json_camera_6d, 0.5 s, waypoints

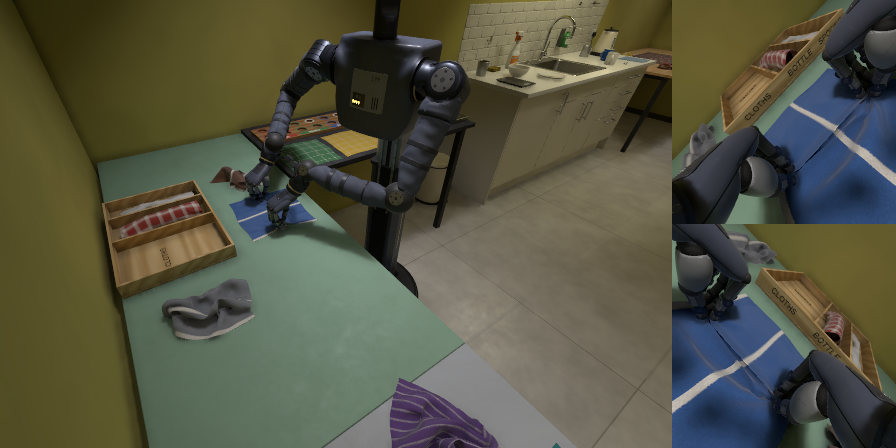R -294 -102 1294, -1 79 61, -67 45 -60, 0, tips 14 35 126, 21 50 125, 4 50 126, -12 47 121, -28 49 109. L -202 -10 1177, -3 79 61, 95 -18 27, 0, tips 15 -37 126, 21 -51 126, 4 -49 126, -13 -47 121, -28 -48 109. Base. Camera 732, 2 -79 -61
{"right": {"position": [-0.294, -0.102, 1.294], "rotation": [0.744, 0.415, -0.523, -0.667, 0.446, -0.596], "gripper": 0.000, "thumb": [0.014, 0.035, 0.126], "index": [0.021, 0.050, 0.125], "middle": [0.004, 0.050, 0.126], "ring": [-0.012, 0.047, 0.121], "little": [-0.028, 0.049, 0.109]}, "left": {"position": [-0.202, -0.010, 1.177], "rotation": [-0.325, -0.588, 0.741, 0.945, -0.179, 0.273], "gripper": 0.000, "thumb": [0.015, -0.037, 0.126], "index": [0.021, -0.051, 0.126], "middle": [0.004, -0.049, 0.126], "ring": [-0.013, -0.047, 0.121], "little": [-0.028, -0.048, 0.109]}, "base": [0.000, 0.000, 0.000]}

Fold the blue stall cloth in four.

{"right": {"position": [-0.295, -0.109, 1.290], "rotation": [0.750, 0.417, -0.513, -0.661, 0.452, -0.599], "gripper": 0.000, "thumb": [0.017, 0.065, 0.114], "index": [0.019, 0.036, 0.120], "middle": [0.004, 0.042, 0.122], "ring": [-0.012, 0.047, 0.121], "little": [-0.027, 0.049, 0.109]}, "left": {"position": [-0.201, -0.014, 1.172], "rotation": [-0.326, -0.582, 0.745, 0.945, -0.189, 0.267], "gripper": 0.000, "thumb": [0.018, -0.065, 0.114], "index": [0.019, -0.034, 0.119], "middle": [0.005, -0.041, 0.122], "ring": [-0.013, -0.047, 0.121], "little": [-0.028, -0.048, 0.109]}, "base": [0.000, 0.000, 0.000]}
